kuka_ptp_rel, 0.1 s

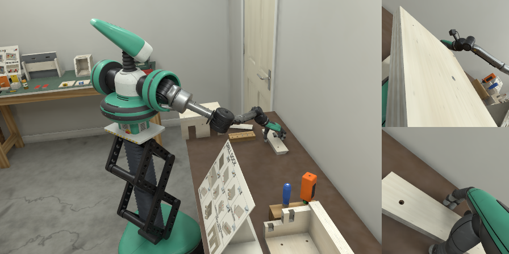R joints 31 60 -42 73 -152 54 -112, 524 -540 21, 3 -5 -100, 69 -72 6, 79, tips 15 0 124, 24 94 125, 7 94 125, -10 40 66, -22 39 60. L joints 34 11 -51 58 128 -64 -18, 390 -126 105, -71 -70 -5, -70 71 -2, 13, tips 14 -30 124, 21 -58 126, 4 -58 125, -13 -57 121, -28 -56 109. Torso joints 355. Base. Camera -924 -1190 971, 66 58 -48, 63 -78 -8

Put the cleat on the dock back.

R: PTP_REL {A1 -0.17, A2 0.25, A3 0.03, A4 0.02, A5 0.34, A6 -0.90, A7 -0.47}
R: GRIP(79.2)
L: GRIP(0.0)
